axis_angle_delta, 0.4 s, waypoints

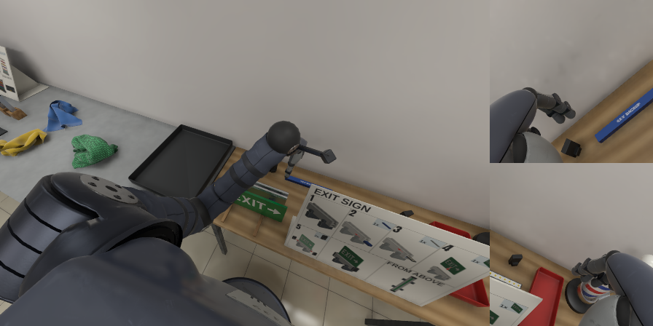R 460 -383 369, 0 0 -100, 100 0 0, 96, tips 15 -12 123, 21 106 124, 4 106 125, -13 107 122, -28 104 102. L 516 123 216, 0 -4 -100, -100 -5 0, 82, tips 15 1 125, 23 -95 126, 6 -98 126, -10 -40 65, -21 -39 59. Base. Head 34 52. Camera 112 42 706, 51 34 -79, 56 -83 0

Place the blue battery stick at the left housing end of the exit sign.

right position: 0.0 0.0 0.0
left position: 5.7 -2.5 -6.5; rotation: -0.70 -0.12 0.70 5.3; gripper: 6.9; thumb: 0.0 -0.4 -0.1; index: 0.0 0.4 0.0; middle: 0.0 1.0 0.0; ring: -0.1 0.0 0.1; little: 0.0 0.1 0.1
base: 0.0 0.0 0.0
